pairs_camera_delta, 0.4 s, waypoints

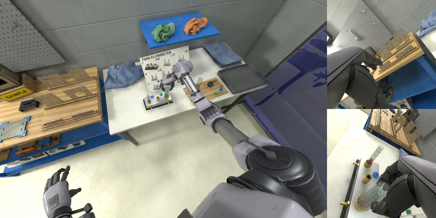R 27 -147 821, 0 47 88, -100 -2 1, 31, tips 16 24 124, 22 69 125, 5 69 124, -12 43 55, -28 40 51. L -422 327 503, -35 12 93, 49 87 7, 96, tips 15 12 123, 26 -105 124, 5 -106 125, -16 -106 122, -40 -102 103. Base. Head -39 62. Camera 1614, 0 -47 -88

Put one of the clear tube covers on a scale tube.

R: position x=-2 y=-1 z=+2 rotation rx=-0.1 ry=+18.5 rz=+34.4 grip=-14 thumb thumb_x=+0 thumb_y=+17 thumb_z=-4 index index_x=+0 index_y=-6 index_z=-2 middle middle_x=+0 middle_y=-6 middle_z=-2 ring ring_x=+0 ring_y=-1 ring_z=+0 little little_x=+1 little_y=-1 little_z=+0 | L: position x=-1 y=-1 z=+0 | base forward=+0 left=+0 turn_left=+0.0
